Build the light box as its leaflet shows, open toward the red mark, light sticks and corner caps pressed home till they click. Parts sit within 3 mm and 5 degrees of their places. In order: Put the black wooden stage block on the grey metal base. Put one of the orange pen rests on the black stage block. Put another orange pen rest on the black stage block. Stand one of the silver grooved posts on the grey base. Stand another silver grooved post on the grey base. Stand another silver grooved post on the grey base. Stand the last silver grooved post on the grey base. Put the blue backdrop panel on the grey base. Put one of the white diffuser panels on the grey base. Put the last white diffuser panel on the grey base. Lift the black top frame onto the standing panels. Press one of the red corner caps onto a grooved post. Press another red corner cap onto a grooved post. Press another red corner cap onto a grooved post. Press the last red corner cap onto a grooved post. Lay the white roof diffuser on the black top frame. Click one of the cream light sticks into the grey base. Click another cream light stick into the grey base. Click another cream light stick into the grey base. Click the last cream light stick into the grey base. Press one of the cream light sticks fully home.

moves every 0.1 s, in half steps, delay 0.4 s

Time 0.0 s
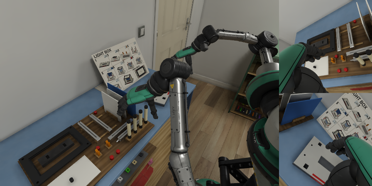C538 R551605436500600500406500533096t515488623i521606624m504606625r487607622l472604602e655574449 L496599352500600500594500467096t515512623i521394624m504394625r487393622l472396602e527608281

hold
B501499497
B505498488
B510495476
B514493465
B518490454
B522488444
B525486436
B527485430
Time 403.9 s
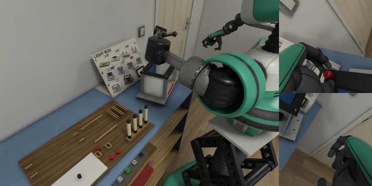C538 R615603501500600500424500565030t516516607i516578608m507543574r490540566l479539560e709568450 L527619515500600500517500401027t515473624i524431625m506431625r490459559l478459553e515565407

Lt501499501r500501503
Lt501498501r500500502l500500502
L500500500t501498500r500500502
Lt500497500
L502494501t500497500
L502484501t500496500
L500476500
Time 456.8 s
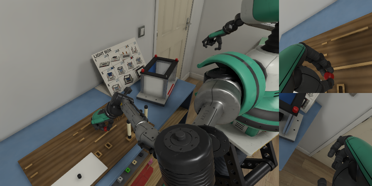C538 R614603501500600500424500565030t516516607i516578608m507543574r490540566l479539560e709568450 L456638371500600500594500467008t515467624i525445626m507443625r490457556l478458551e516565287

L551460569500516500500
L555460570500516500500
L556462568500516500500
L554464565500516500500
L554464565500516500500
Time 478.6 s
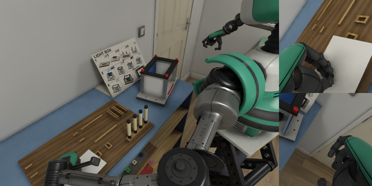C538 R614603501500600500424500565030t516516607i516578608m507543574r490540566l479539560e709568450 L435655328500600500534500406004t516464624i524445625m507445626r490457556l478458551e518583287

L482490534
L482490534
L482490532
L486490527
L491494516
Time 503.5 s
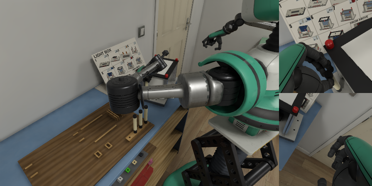C538 R615603501500600500424500565030t516516607i516578608m507543574r490540566l479539560e709567450 L507629451514595529582505443009t516467624i525443626m507444625r490457556l478458551e484574345

hold
L501498498
L499498498
L497500497
L499500498
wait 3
L501500498
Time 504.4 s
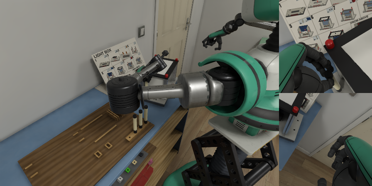C538 R615603501500600500424500565030t516516607i516578608m507543574r490540566l479539560e709567450 L507629451514595529582505443009t516467624i525443626m507444625r490457556l478458551e484574345

hold
L501502498
L501504498
L501506498
L500506500
L500506500
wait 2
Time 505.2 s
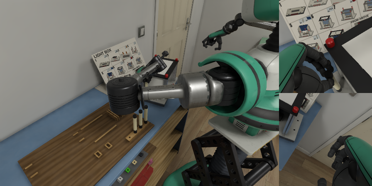C538 R615603501500600500424500565030t516516607i516578608m507543574r490540566l479539560e709567450 L507630450514595529582505443009t516467624i525443626m507444625r490457556l478458551e484574345

hold
L498502499
L498500499
L500496500
hold
L501496502i496514494m499510495
hold
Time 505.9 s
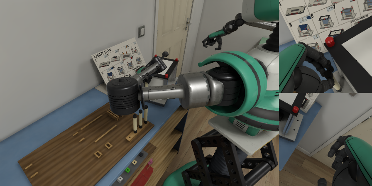C538 R615603501500600500424500565030t516516607i516578608m507543574r490540566l479539560e709567450 L507630450514595529582505443009t516467624i525443625m507444625r490457556l478458551e484574345

hold
hold
hold
hold
L500500500
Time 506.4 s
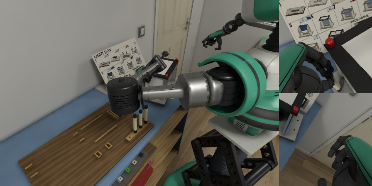C538 R615603501500600500424500565030t516516607i516578608m507543574r490540566l479539560e709567450 L507630450514595529582505443009t516467624i525443625m506444625r490457556l478458551e484574345

L500502500
L500504500
L500504500
hold
L501502498
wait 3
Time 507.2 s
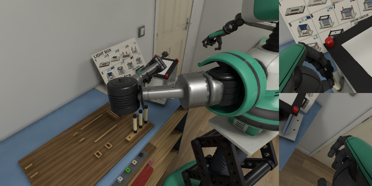C538 R615603501500600500424500565030t516516607i516578608m507543574r490540566l479539560e709567450 L507630451514595529582505443009t516467624i525443625m506444625r490457556l478458551e484575345

L499500502
L501502502
L501504502
L501506502
L501508502
L499510502
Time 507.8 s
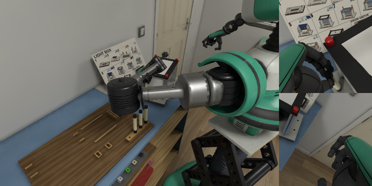C538 R615603501500600500424500565030t516516607i516578608m507543574r490540566l479539560e709567450 L507631451514595529582505443009t516467624i525443625m506444625r490457556l478458551e484575345

L499510502i495515494m499509496
L500510500
L501510498500500500500
L501512498
L502514499
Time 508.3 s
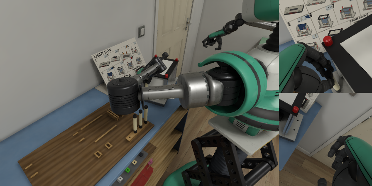C538 R615603501500600500424500565030t516516607i516578608m507543574r490540566l479539560e709567450 L507632451514595529582506443009t516467624i525443625m506444625r490457556l478458551e484575346

hold
Lt501478492
L500512500
hold
hold
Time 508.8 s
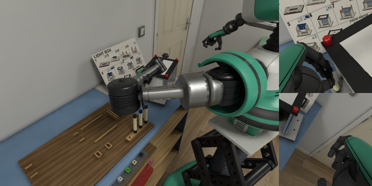C538 R615603500500600500424500565030t516516607i516578608m507543574r490540566l479539560e709567450 L507632451514594530582506443009t517467624i523442626m505445625r490457556l478458551e484576346

hold
L501506498
L501504498
L500502500
L500498500t500478492
L500496500
L500494500
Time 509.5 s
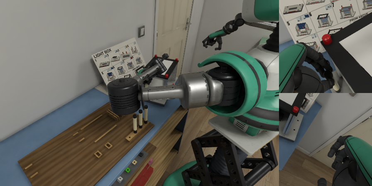C538 R615603500500600500424500565030t516516607i516578608m507543574r490540566l479539560e709567450 L507633451514594530582506443009t516467624i523442626m505445625r490457556l478458551e484576346

hold
L502492501
hold
hold
hold
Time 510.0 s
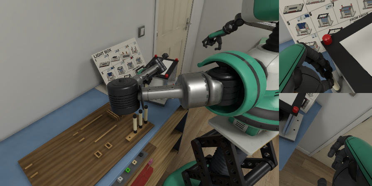C538 R614603501500600500424500565030t516516607i516578608m507543574r490540566l479539560e709567450 L507633451514595529582505443009t515467624i523442626m505444625r490457556l478458551e484576346

hold
hold
L501498498
hold
L501500498
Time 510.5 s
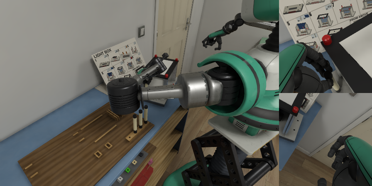C538 R614603501500600500424500565030t516516607i516578608m507543574r490540566l479539560e709567450 L507633451514595529582505443009t514467624i523442626m505444626r490457556l478458551e484576346

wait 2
Lt501489497i499508497m500504498
Lt500501500i500501500m500501500
Li500499500m500499500
Lt500501500i500498500m500498500
L500502500t500501500i499498500m500497500
Lt500502500i499498500m500497500
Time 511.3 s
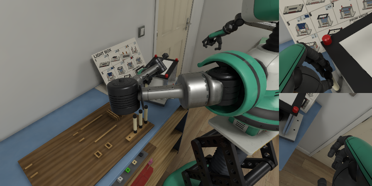C538 R614603501500600500424500565030t516516607i516578608m507543574r490540566l479539560e709567450 L507633451514595529582506443009t514467624i523442626m505444626r490457556l478458551e484576346

Lt501508500i500492500m500490500r500502504l500501503
Lt501508500i501490500m501489500r500501504
Lt501505500r500502507l501502506
hold
Li501499500r500500503l500500503
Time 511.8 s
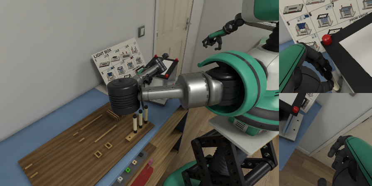C538 R615603501500600500424500565030t516516607i516578608m507543574r490540566l479539560e709567450 L507633451514595529582506443015t513470625i522439626m505441626r490457556l478458551e484576346

Li501500500r500500502l500500502
Li500500499r500500502
hold
Lr500500501l500500501
hold
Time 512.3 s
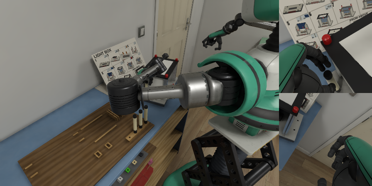C538 R615603501500600500424500565030t516516607i516578608m507543574r490540566l479539560e709567450 L507633451514595529582506443033t514477625i524429626m506430626r490459564l479460558e484576346

hold
L501498498
L501496498
L498490499
L498484499
L499480498
L497476495
L495472490
L492468483
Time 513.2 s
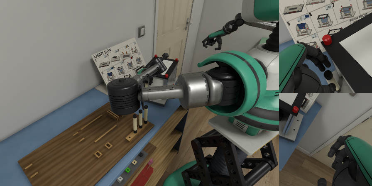C538 R615603501500600500424500565030t516516607i516578608m507543574r490540566l479539560e709567450 L507632451514595529582506443033t514477625i523429625m506430626r490459566l479461559e484576346

L489468472
L484468460
L481468451500504500500
L480472445500508500500
L479482436499516498500
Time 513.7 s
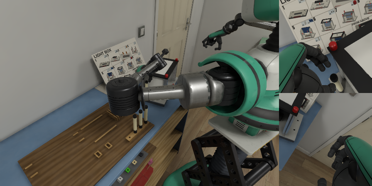C538 R615603501500600500424500565030t516516607i516578608m507543574r490540566l479539560e709567450 L506625449514595529582506443033t515477625i523429625m506430626r490459566l479461559e484574343

L479492429499524498500
L480498426499530498500e546496397
L480498424499532498500
L482500424499532498500e558502413
L484498425499532498500
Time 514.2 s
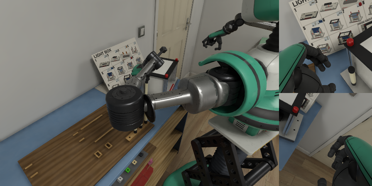C538 R615603501500600500424500565030t516516607i516578608m507543574r490540566l479539560e709567450 L501618435516595528578505438033t515477625i523429625m506430626r490459566l479461559e488570324

L484500427497532497500
L481502428497532497500
L481502428499532498500
L481502428499532498500e541512464
L485502429499528498500
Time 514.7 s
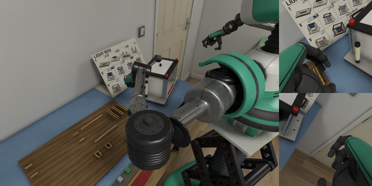C538 R614603501500600500424500565030t516516607i516578608m507543574r490540566l479539560e709568450 L497618415525595521558503419033t515477625i523429625m506430626r490459566l479461559e502569299

L488506434499524498500
L491518437497518497500
L491520443498510499500
L494526457
L494530469
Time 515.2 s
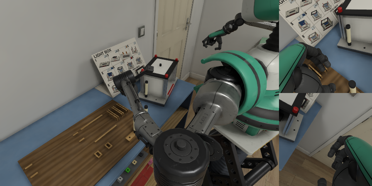C538 R614602501500600500424500565030t516516607i516578608m507543574r490540566l479539560e709567449 L492618395531594513534502406033t515477625i523429625m506430626r490459566l479461559e515570288

L496526484
L498520493
L501514498
L500506500
hold
